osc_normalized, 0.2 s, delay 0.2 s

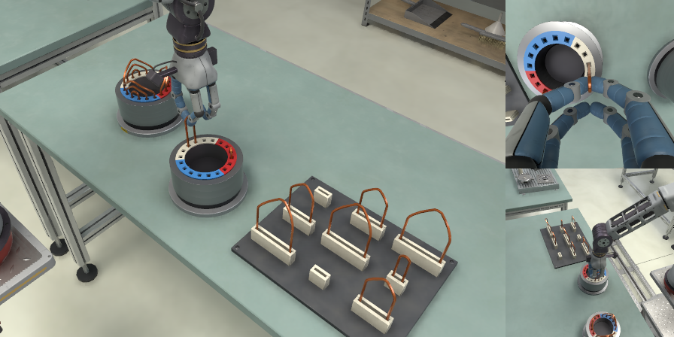R 737 -142 1007, 0 0 -100, 16 99 0, 0, tips 18 -5 145, 18 5 145, -18 7 145, -18 -7 146. Base. Camera 222 -743 1636, 53 47 -71, 66 -75 1

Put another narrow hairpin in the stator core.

[-0.003, -0.003, -0.060, 0.000, 0.000, 0.000, 1.00, 0.000, 0.000, 0.000, 0.000, 0.000, 0.000, 0.000, 0.000, 0.000, 0.000, 0.000, 0.000, 0.000, 0.000, 0.000]
